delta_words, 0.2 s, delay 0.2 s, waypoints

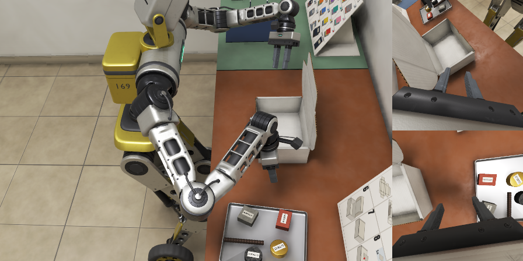R 156 1091 816, 17 99 -1, -6 0 -100, 67. L 232 1047 1257, -18 74 -65, -65 40 64, 34. Base. Camera 1221, -6 74 67, 100 7 0

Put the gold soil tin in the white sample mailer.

R left 7 down 6 near 42 tipleft 2 open 6 L right 19 up 8 away 9 tipnear 10 ccw 8 tipleft 11 open 4 B500500500
